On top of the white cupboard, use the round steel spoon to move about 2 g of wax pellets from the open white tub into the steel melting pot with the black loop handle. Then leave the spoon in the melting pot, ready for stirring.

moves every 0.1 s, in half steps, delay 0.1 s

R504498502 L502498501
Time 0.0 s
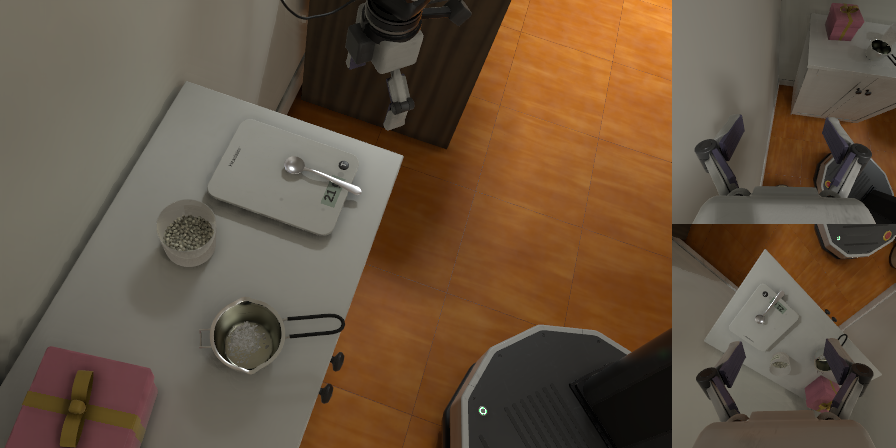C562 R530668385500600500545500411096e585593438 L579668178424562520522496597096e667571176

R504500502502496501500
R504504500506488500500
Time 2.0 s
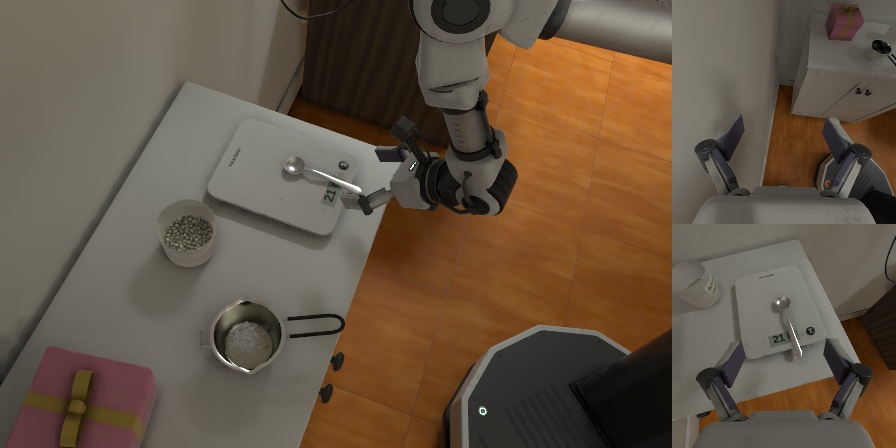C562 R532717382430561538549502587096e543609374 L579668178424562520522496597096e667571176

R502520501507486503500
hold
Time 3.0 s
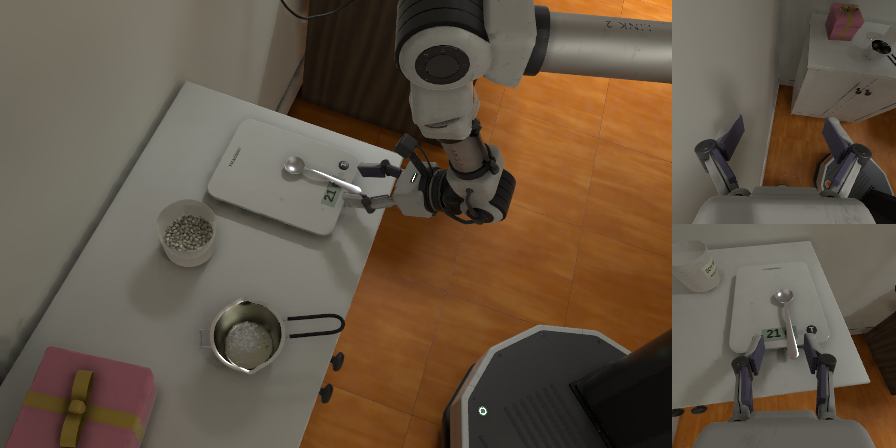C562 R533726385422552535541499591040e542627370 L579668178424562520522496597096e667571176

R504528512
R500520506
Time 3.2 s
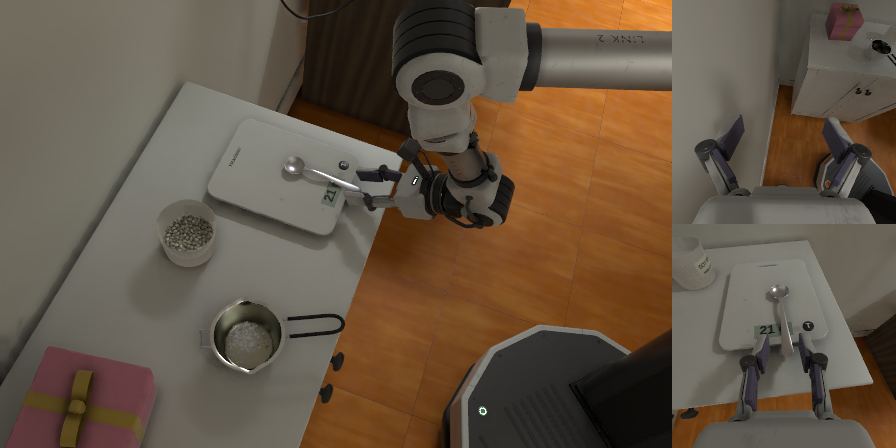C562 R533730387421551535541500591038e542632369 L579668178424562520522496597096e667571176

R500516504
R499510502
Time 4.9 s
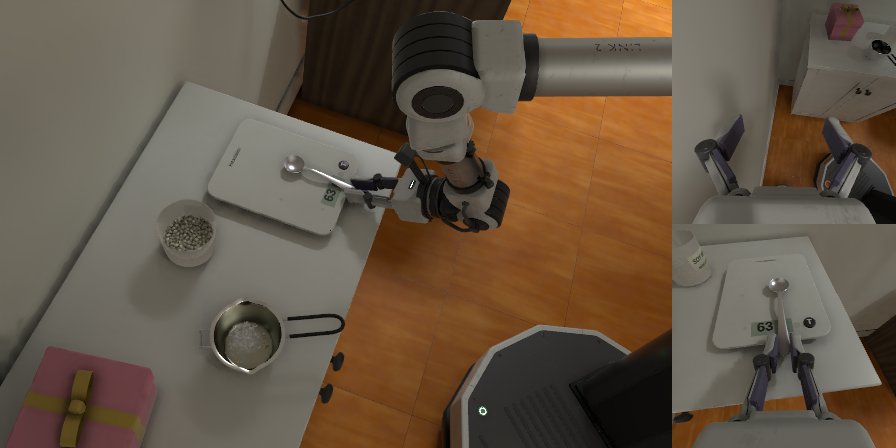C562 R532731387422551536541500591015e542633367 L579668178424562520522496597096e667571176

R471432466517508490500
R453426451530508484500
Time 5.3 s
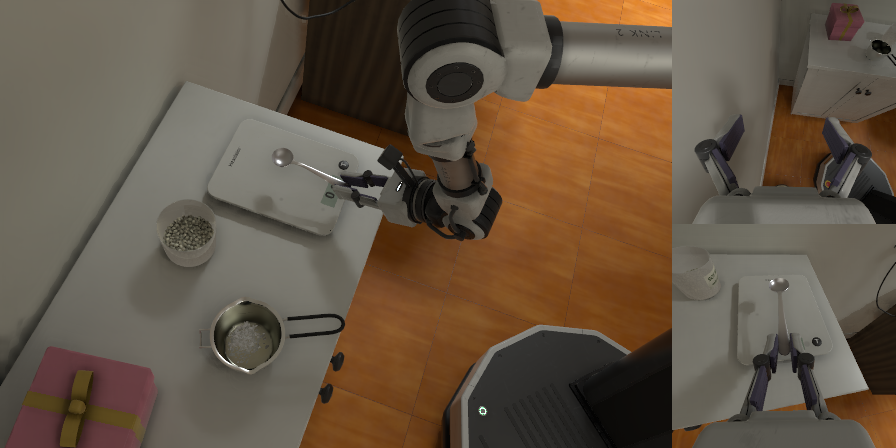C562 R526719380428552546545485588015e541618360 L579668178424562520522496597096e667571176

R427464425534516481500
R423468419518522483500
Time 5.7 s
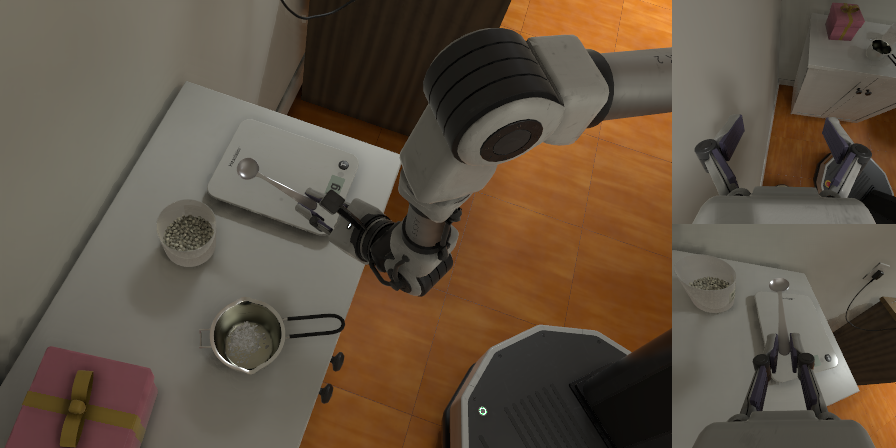C562 R511712365441550564552462577015e546608337 L579668178424562520522496597096e667571176

R418460421463530489500
R418456430450528490500
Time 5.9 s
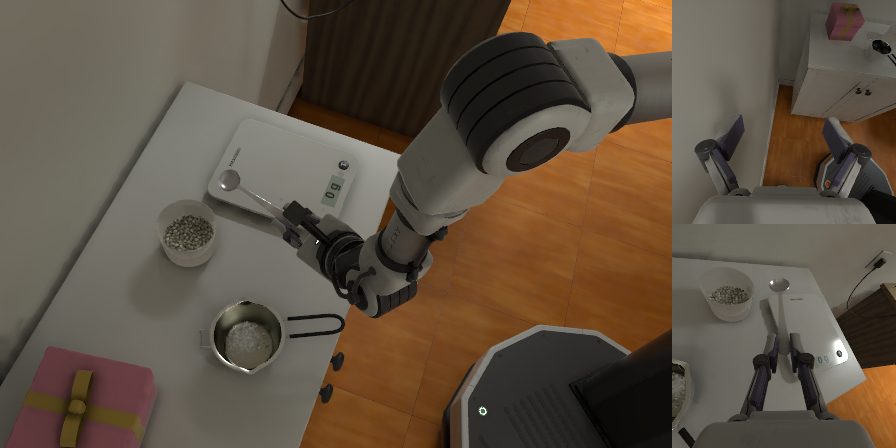C562 R502709356450557565558466574015e549603331 L579668178424562520522496597096e667571176

R422454442441524491500
R433458458444518494500
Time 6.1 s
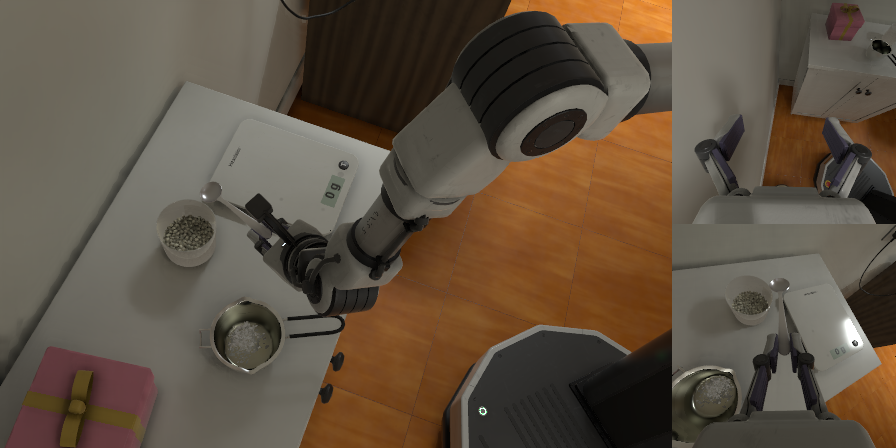C562 R494704349459570559564477573015e550598332 L579668178424562520522496597096e667571176

R452470474456512497500
R474484489472506499500
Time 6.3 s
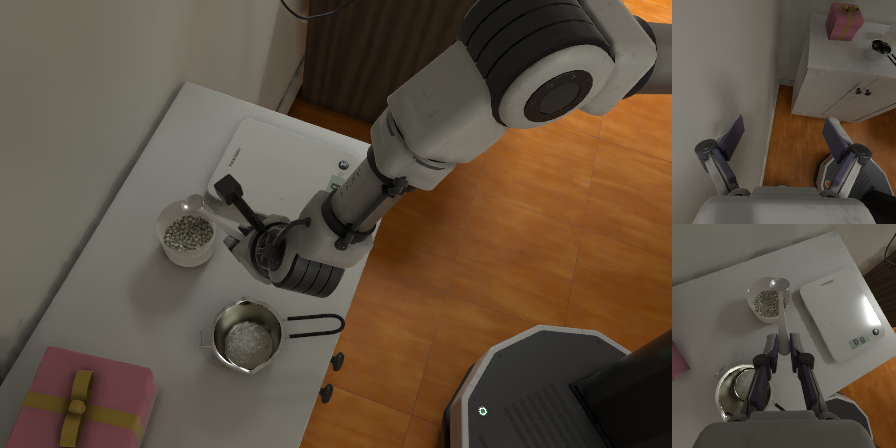C562 R487700345463580547569489572015e550593336 L579668178424562520522496597096e668571176

R492492499
R501498503497502501500
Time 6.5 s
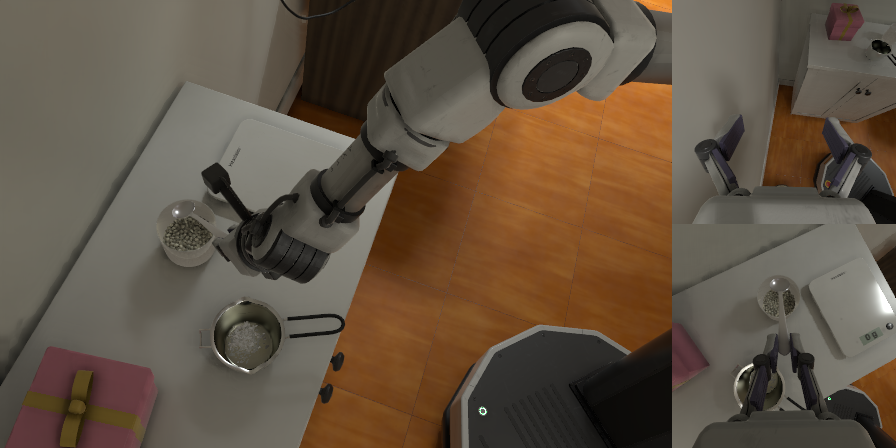C562 R485699344464584541570495572015e550591340 L579668178424562520522496597096e668571176

hold
hold
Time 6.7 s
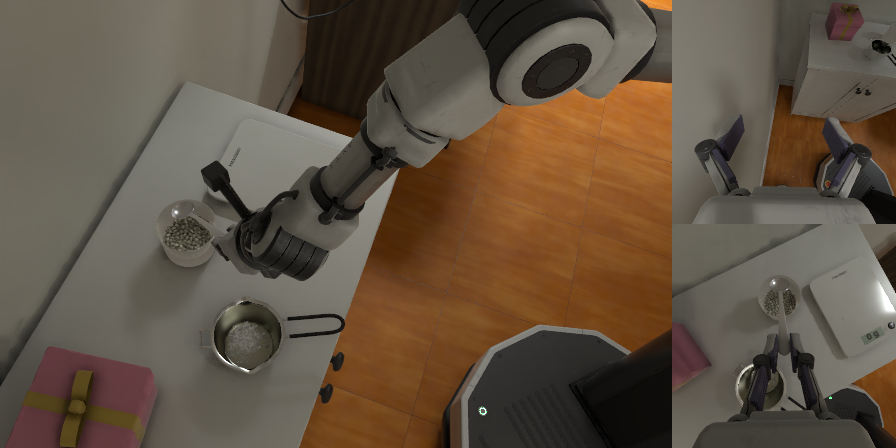C562 R485699344464584541570495571015e550591340 L579668178424562520522496597096e667571176

hold
hold
R506500507
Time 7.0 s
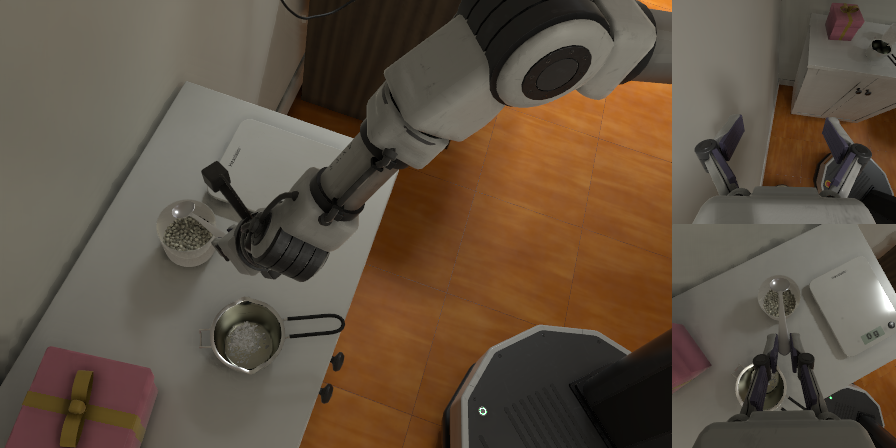C562 R485699344464584541570495571015e550591340 L579668178424562520522496597096e667571176

hold
hold
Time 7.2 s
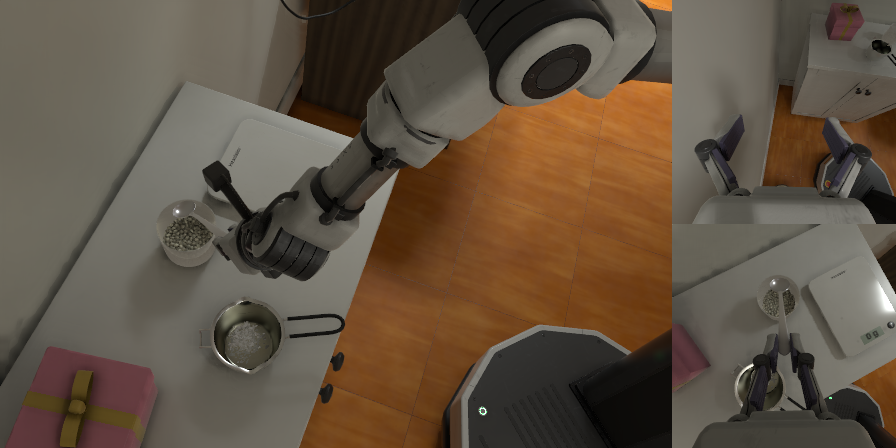C562 R485699344464584541570495571015e550590340 L579668178424562520522496597096e667571176

R503498503
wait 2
R501502503492498493500
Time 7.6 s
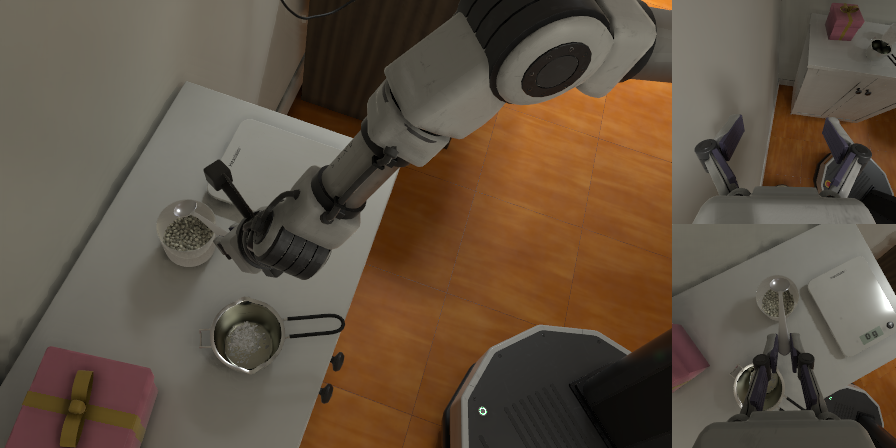C562 R486699344464584541570495571015e550590341 L579668178424562520522496597096e667571176

R501508503484498485500
R498518506477498478500
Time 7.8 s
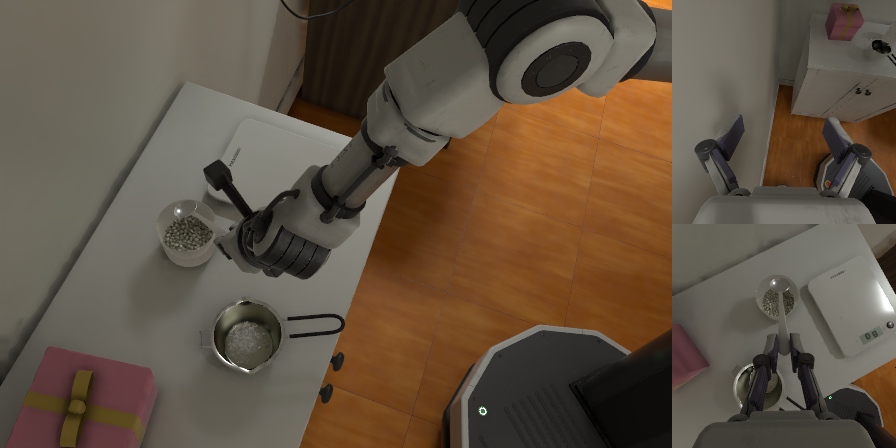C562 R486699344465585540570495571015e549590341 L579668178424562520522496597096e667571176

R494524509473498472500
R492528510472496473500
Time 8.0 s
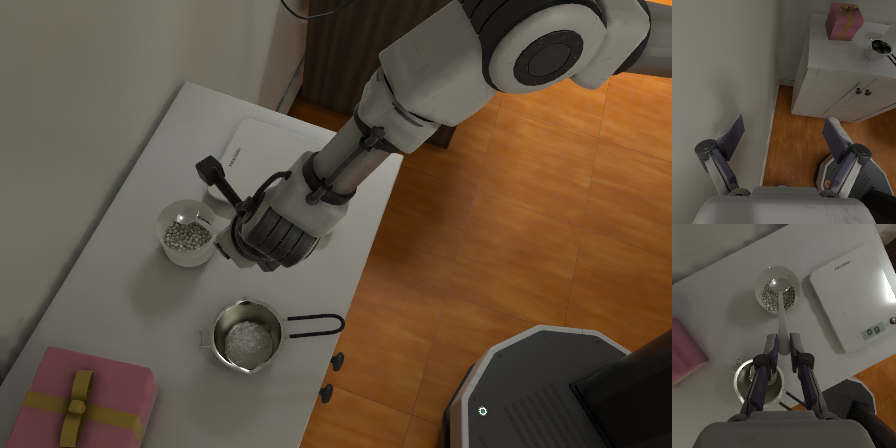C562 R485701344472590533569495572015e548591345 L579668178424562520522496597096e667571176

R493528508477496478500
R495526507486498488500
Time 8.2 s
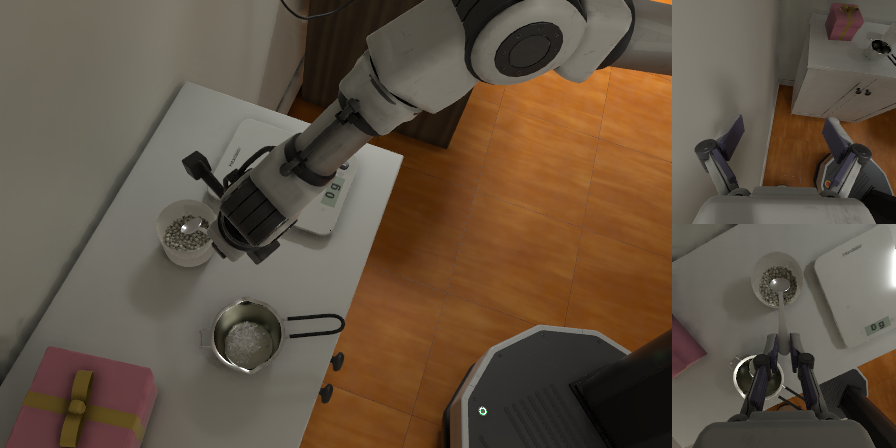C562 R484704345481595524568495573015e546594349 L579668178424562520522496597096e667571176

R498524506
R498522506
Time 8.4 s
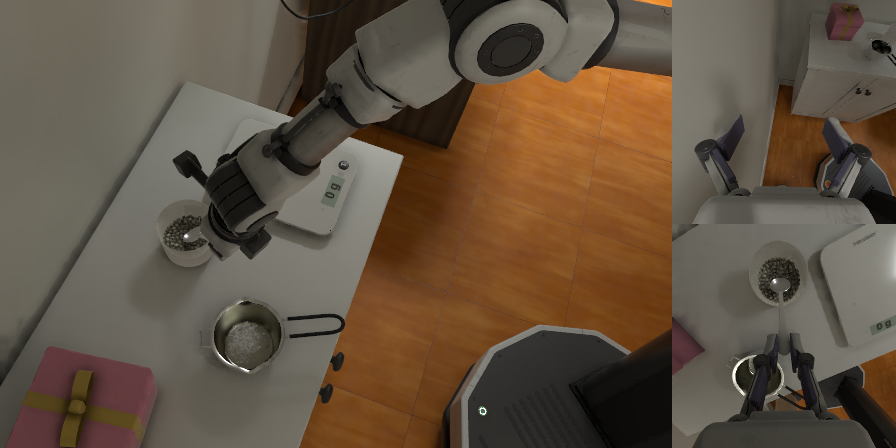C562 R483707346486597518567496574015e545598351 L579668178424562520522496597096e667571176

R498518506
R497514507
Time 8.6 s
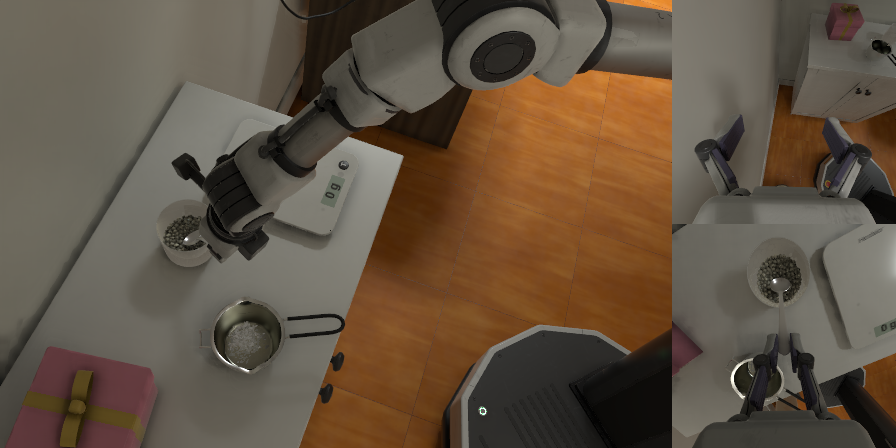C562 R483709346486597518567496574015e545600351 L579668178424562520522496597096e667571176

R496512509501500503500
R494510510503500503500
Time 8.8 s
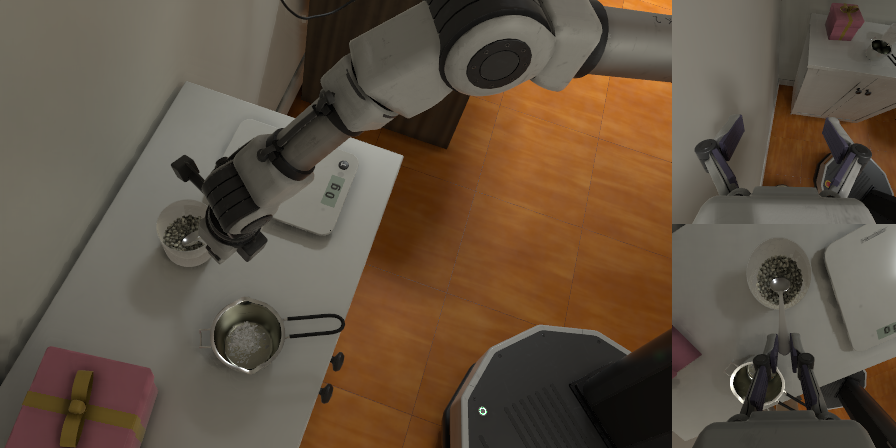C562 R482711347486597518567496574015e544602351 L579668178424562520522496597096e667571176

R492508510504500506500
R494506509506500507500
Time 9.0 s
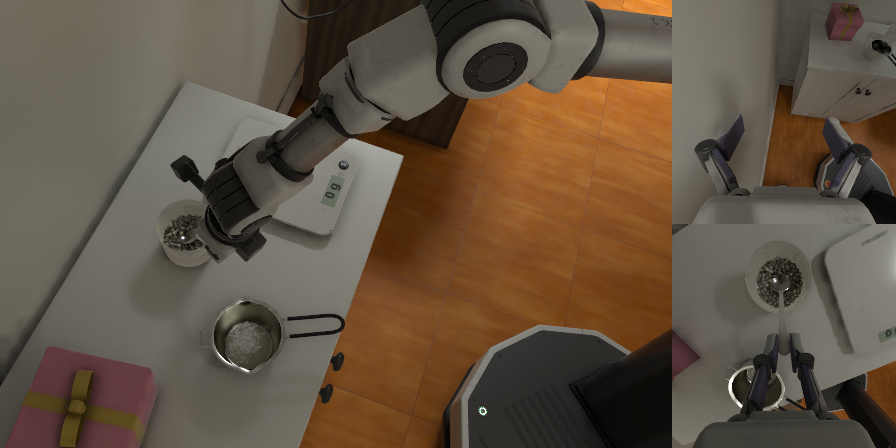C562 R481712348484597519567496574015e544603351 L579668178424562520522496597096e667571176

R498506506508500507500
R501504503507500509500
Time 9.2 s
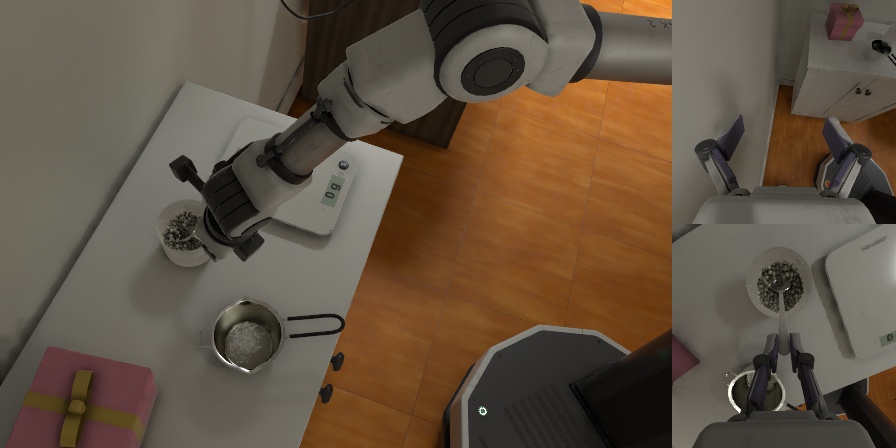C562 R481713348483596521567496574015e544604351 L579668178424562520522496597096e667571176

R504498500509500510500
R507490499510500513500
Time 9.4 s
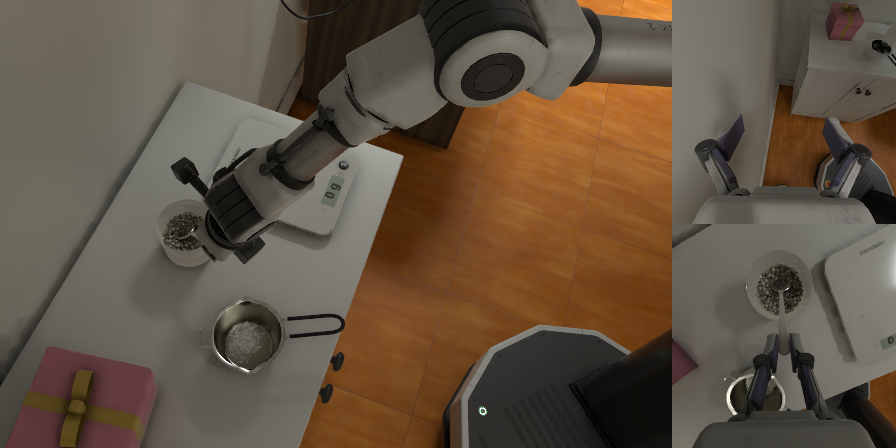C562 R480714349480595523567496574015e544604350 L579668178424562520522496597096e667571176

R509486495512500513500
R511490494515500517500
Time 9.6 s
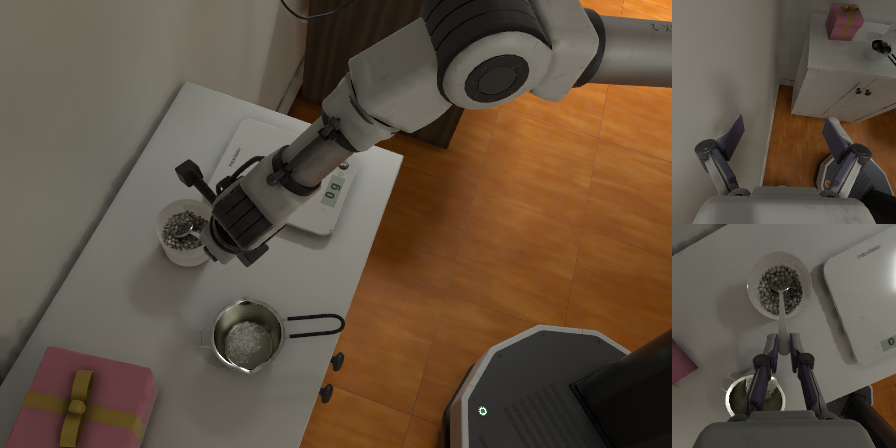C562 R481713348476594526567496574015e544603348 L579668178424562520522496597096e667571176

R514498493520500521500
R516508492525500528500
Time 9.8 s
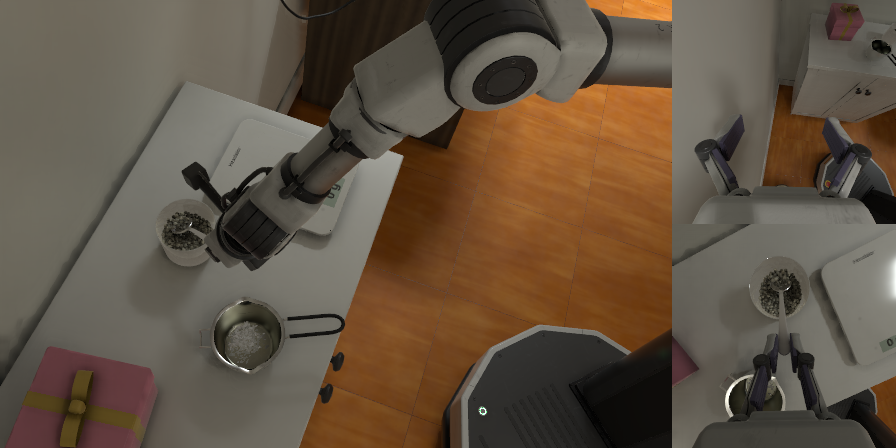C562 R482712348471591531568497574015e545601346 L579668178424562520522496597096e667571176

R517512490529500534500
R513510490528500533500
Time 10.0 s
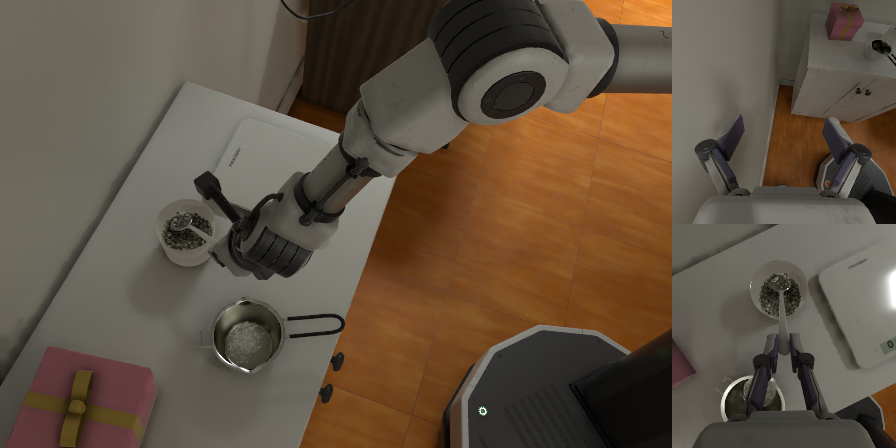C562 R483713346461583540568497573015e547603339 L579668178424562520522496597096e667571176

R510506491524500531500
R509498495522500526500
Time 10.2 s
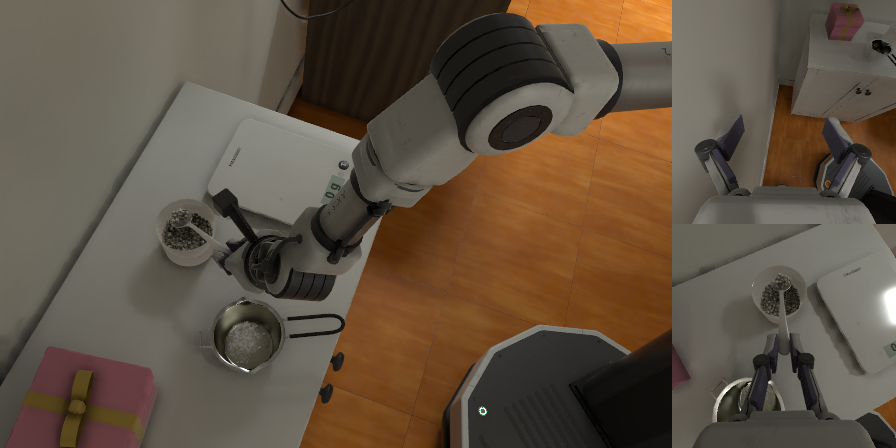C562 R484714345454576546568497573015e547605336 L579668178424562520522496597096e667571176

R508494497517500522500
R507492499512500513500
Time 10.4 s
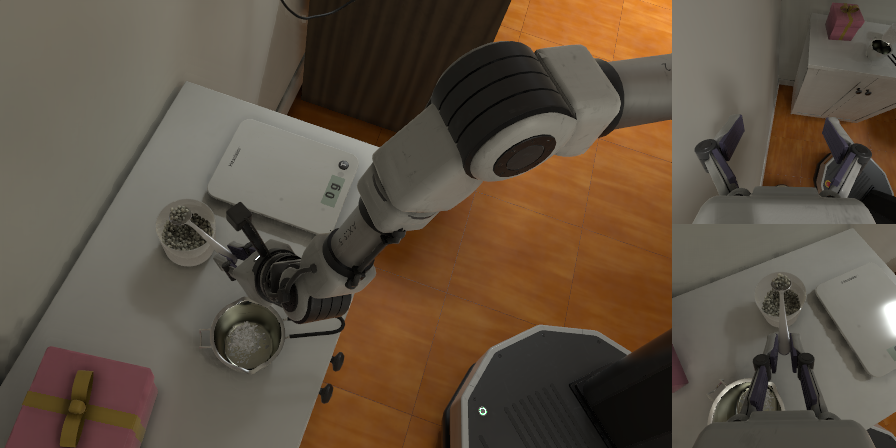C562 R485714345447568551568498573015e548607332 L579668178424562520522496597096e667571176

R506494500508500507500
hold
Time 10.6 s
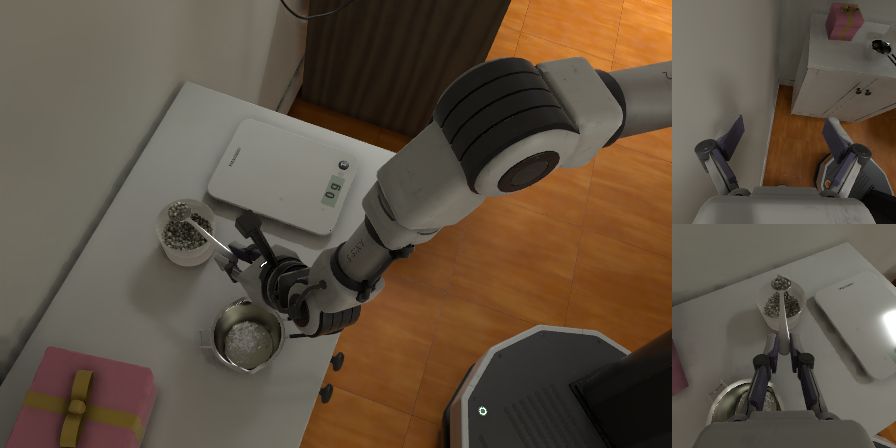C562 R485713344443562554568498573015e549609329 L579668178424562520522496597096e667571176

R501496503501500503500
hold
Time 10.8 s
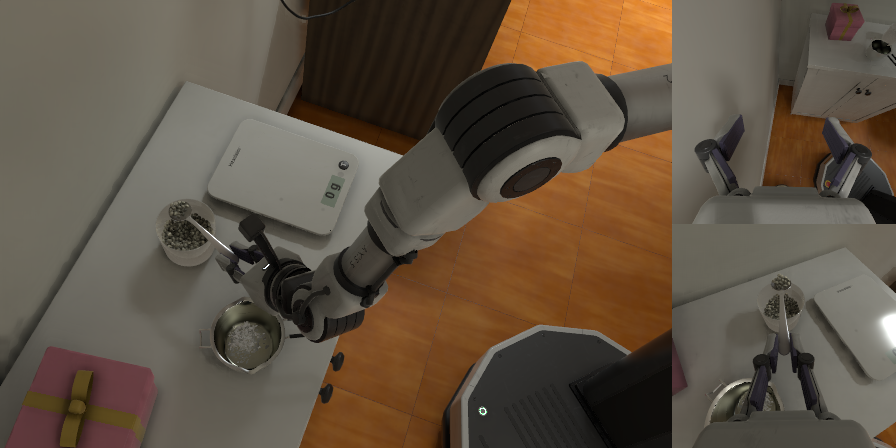C562 R486713344443561555568498573015e549609328 L579668178424562520522496597096e667571176

hold
hold
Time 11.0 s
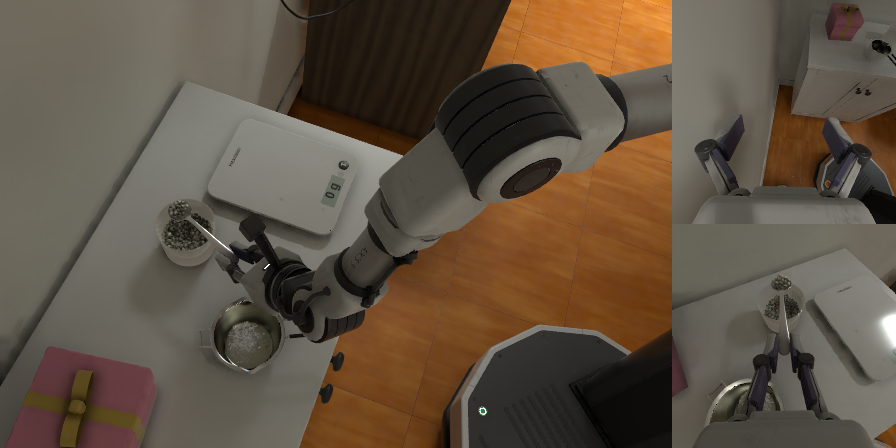C562 R486713344443561555568498573015e549609328 L579668178424562520522496597096e667571176

hold
hold
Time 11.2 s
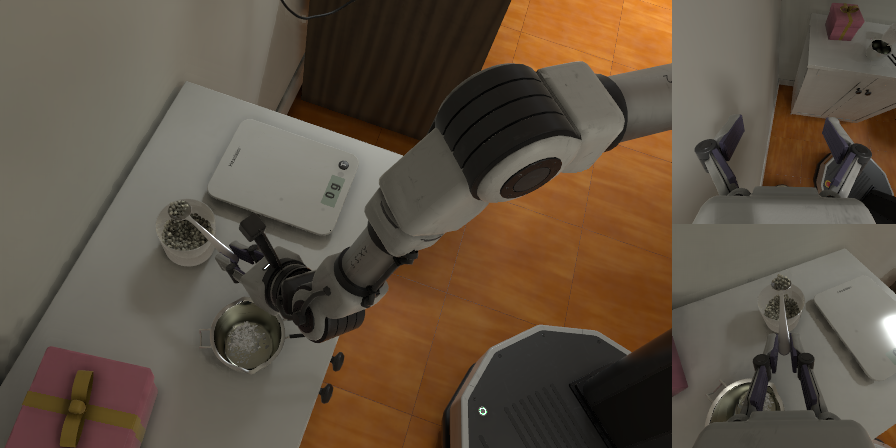C562 R486713344443561555568498573015e549609328 L579668178424562520522496597096e667571176

R501498503
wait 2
R501490503492500493500
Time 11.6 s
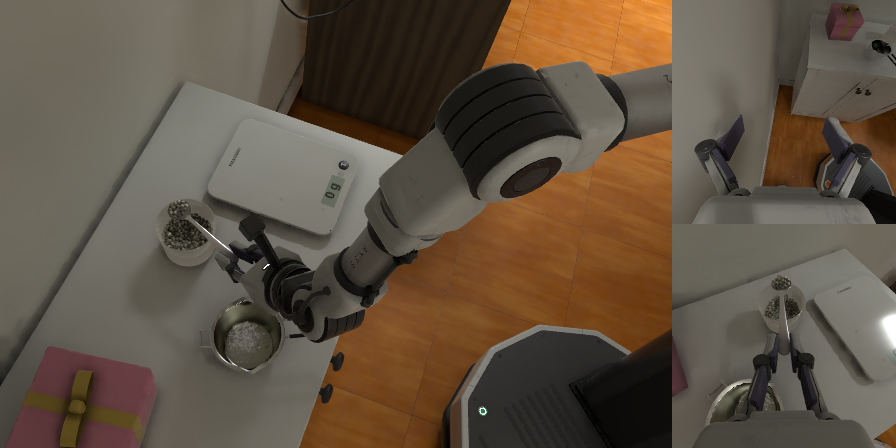C562 R485713344443561555568498573015e549609328 L579668178424562520522496597096e667571176

R501482503483498482500
R500474504473498472500
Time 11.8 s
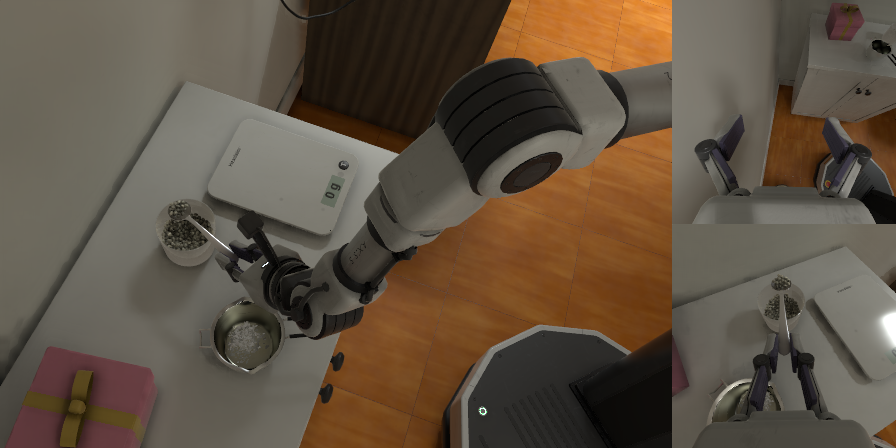C562 R485712344444564553568498573015e549608329 L579668178424562520522496597096e667571176

R500470506469498464500
R496470509468500463500
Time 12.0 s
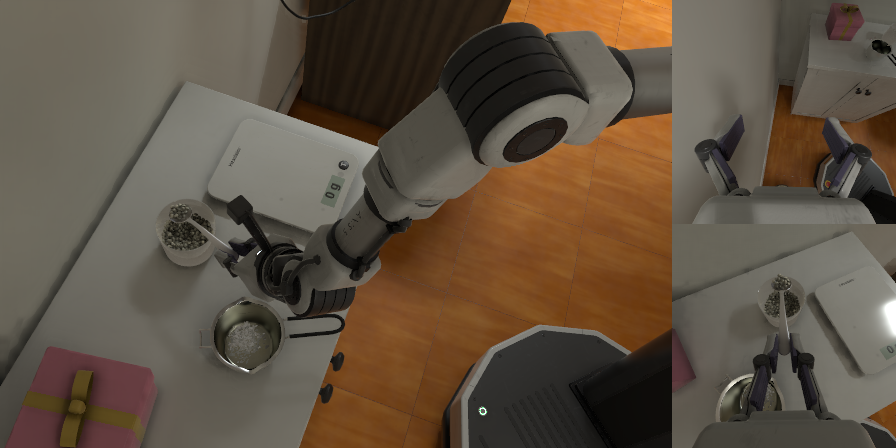C562 R485709344451574546567498574015e548602333 L579668178424562520522496597096e667571176

R494472509469500466500
R492476510470500468500
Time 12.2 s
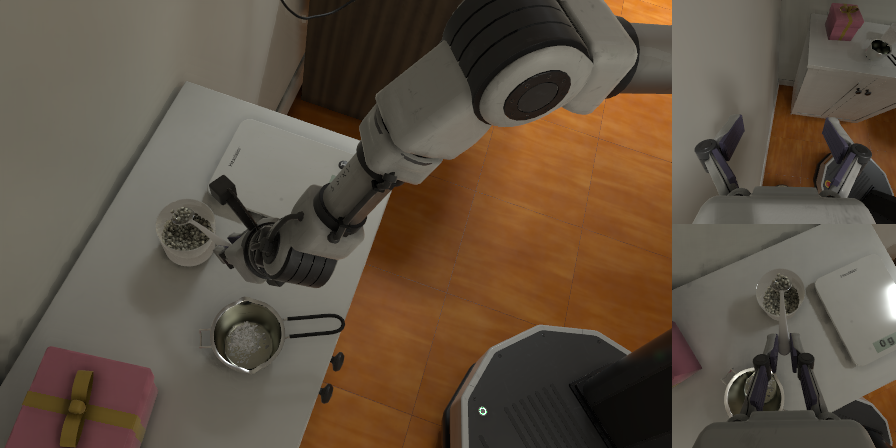C562 R485707345461584538567498574015e548597339 L579668178424562520522496597096e667571176

R489480511473500470500
R488482513475500471500
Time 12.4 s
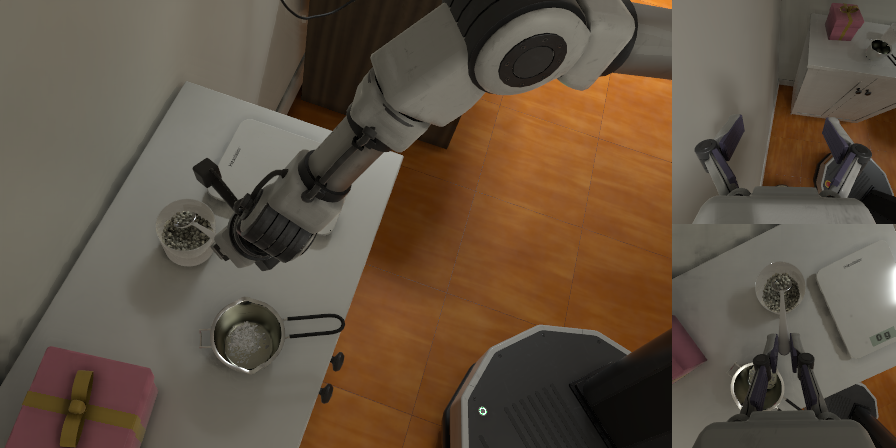C562 R483704346473592527567497574015e547593348 L579668178424562520522496597096e667571176

R488484513476500473500
R491488511479498478500
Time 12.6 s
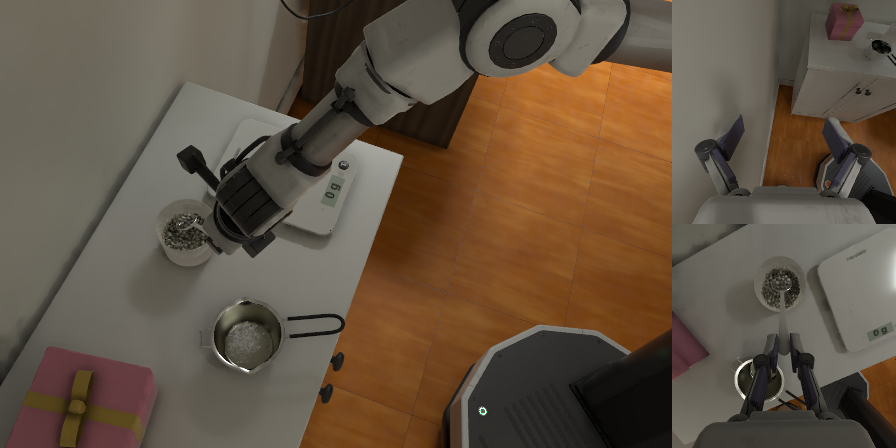C562 R482703347480596522567497574015e546594350 L579668178424562520522496597096e667571176

R495492507484498485500
hold
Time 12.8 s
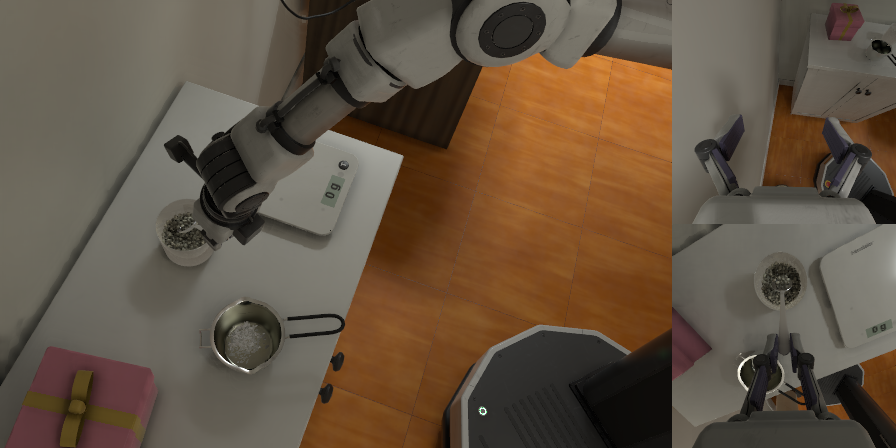C562 R481702348488598514566498575015e545595355 L579668178424562520522496597096e667571176

hold
hold
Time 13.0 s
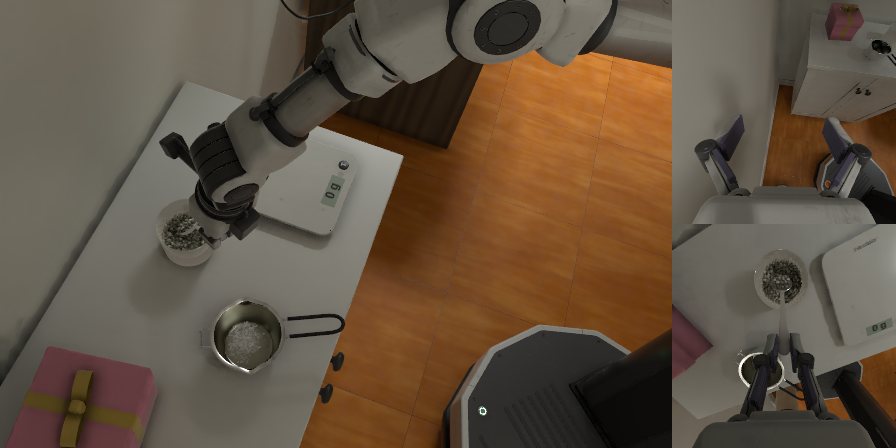C562 R481702348489599513566498575015e545596355 L579668178424562520522496597096e667571176

R503498503
hold
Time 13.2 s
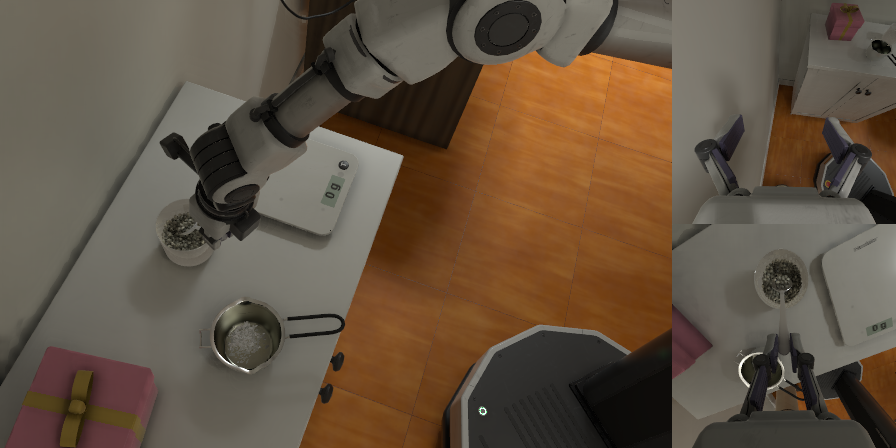C562 R481702348489599513566498575015e545596355 L579668178424562520522496597096e667571176

hold
R504500500503500503500
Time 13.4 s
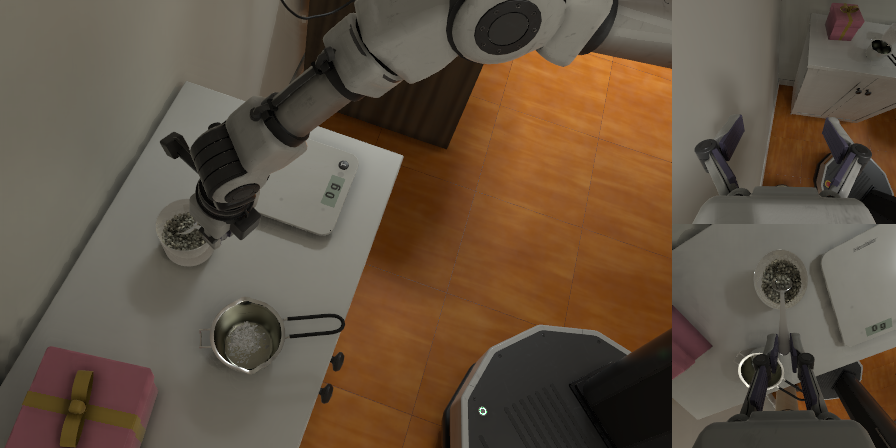C562 R481702348489599513566498575015e545596356 L579668178424562520522496597096e667571176

R509502495509500510500
R515506491516500519500
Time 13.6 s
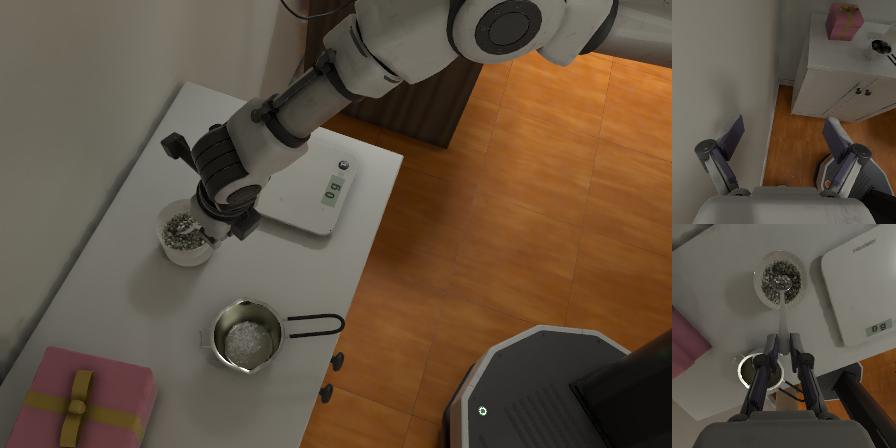C562 R481702348487598514566498575015e545595355 L579668178424562520522496597096e667571176

R518508488522498526500
R521510487523498529500
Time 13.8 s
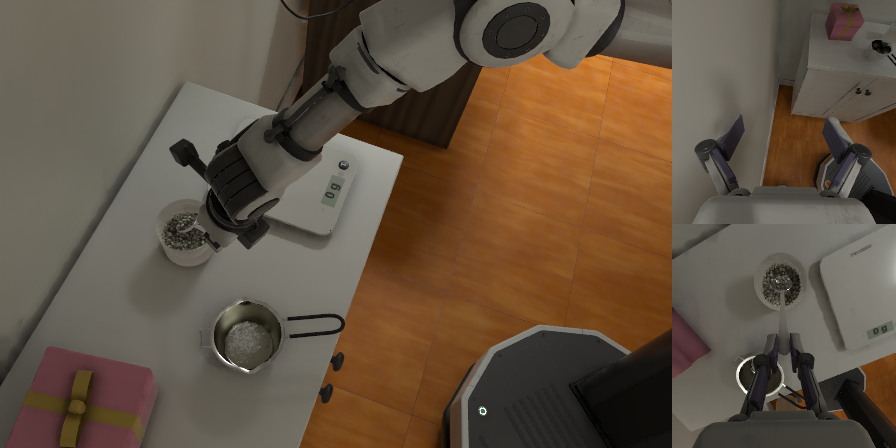C562 R482703347480596520566498575015e546594353 L579668178424562520522496597096e667571176

R521512487525498529500
R520516489525500529500
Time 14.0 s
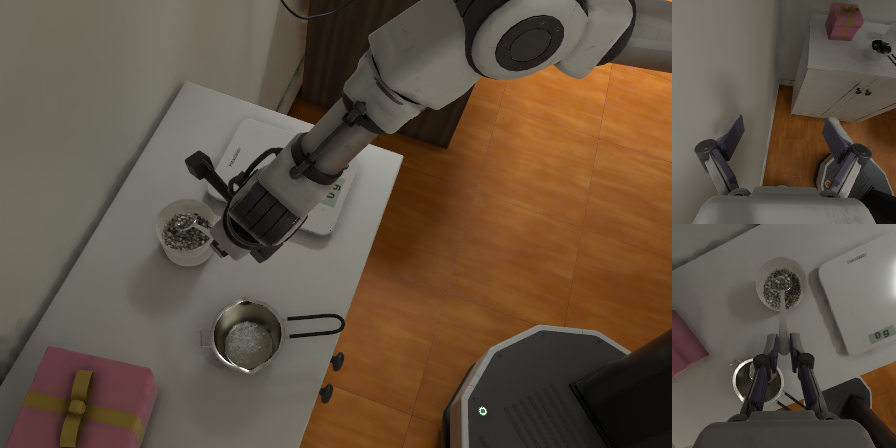C562 R484704345471592527565498576015e547593349 L579668178424562520522496597096e667571176

R520520489528500533500
R518522488529500535500
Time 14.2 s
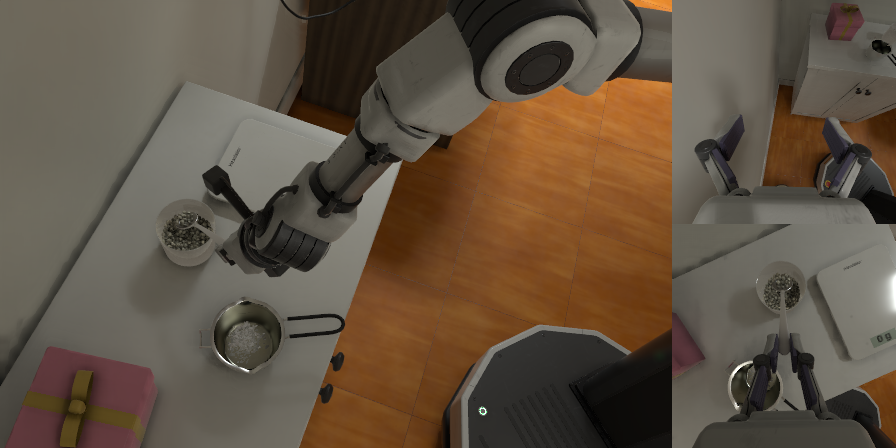C562 R486706344459583537566498576015e548594340 L579668178424562520522496597096e667571176

R521522485531500536500
R525518480524494531500
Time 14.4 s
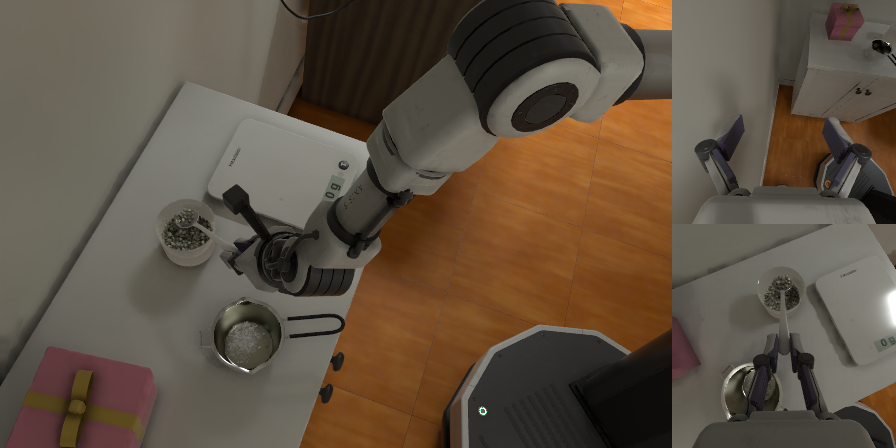C562 R488708343452576543566498576015e549596336 L579668178424562520522496597096e667571176

R535512478516486524500
R547506474509474515500
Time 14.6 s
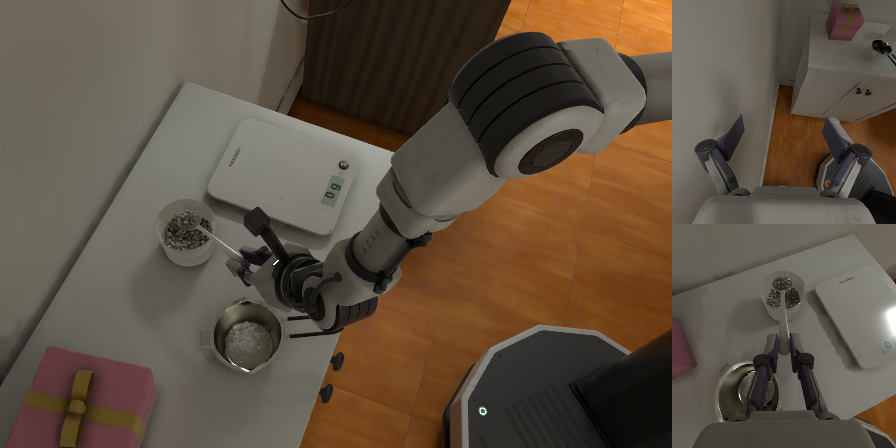C562 R491710340442566548562499578015e551602327 L579668178424562520522496597096e667571176

R560504468507462509500
R567502463504456506500
